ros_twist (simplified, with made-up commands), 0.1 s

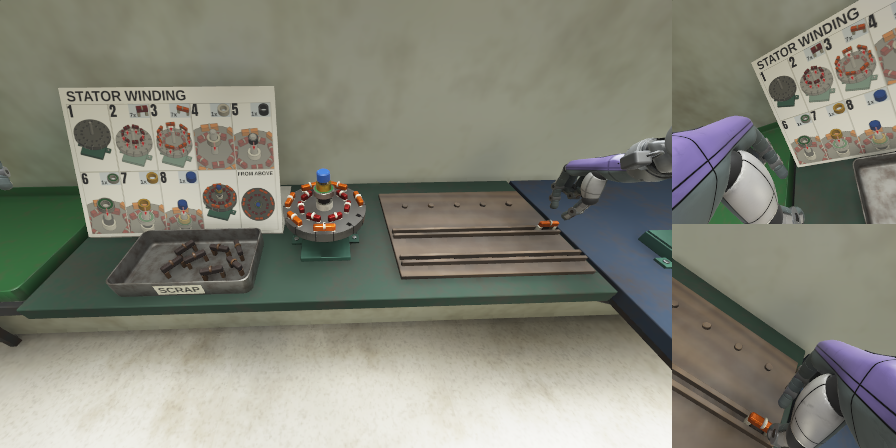R 598 -481 65, 0 1 -100, 100 -2 0, 9, tips 15 29 124, 15 64 125, 6 43 74, -10 40 66. L 495 418 204, 0 0 -100, -91 -42 0, 21, tips 15 -22 124, 15 -71 125, 6 -43 74, -10 -40 66. Base. Head -3 41. Camera 202 -4 385, 75 -3 -66, -4 -100 0

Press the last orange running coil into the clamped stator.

right_twist: {linear: {x: -0.001, y: 0.003, z: -0.004}, angular: {x: -0.02, y: 0.01, z: 0.00}}
right_gripper: {position: 0.009}
right_thumb: {thumb_x: 0.000, thumb_y: 0.000, thumb_z: 0.000}
right_index: {index_x: 0.000, index_y: 0.000, index_z: 0.000}
right_middle: {middle_x: 0.000, middle_y: 0.000, middle_z: 0.000}
right_ring: {ring_x: 0.000, ring_y: 0.000, ring_z: 0.000}
left_twist: {linear: {x: 0.000, y: 0.000, z: 0.000}, angular: {x: 0.00, y: 0.00, z: 0.00}}
left_gripper: {position: 0.020}
left_thumb: {thumb_x: 0.000, thumb_y: 0.000, thumb_z: 0.000}
left_index: {index_x: 0.000, index_y: 0.000, index_z: 0.000}
left_middle: {middle_x: 0.000, middle_y: 0.000, middle_z: 0.000}
left_ring: {ring_x: 0.000, ring_y: 0.000, ring_z: 0.000}
cmd_vel: {linear: {x: 0.000, y: 0.000}, angular: {z: 0.00}}
head: {pan: 0.00, tilt: 0.00}
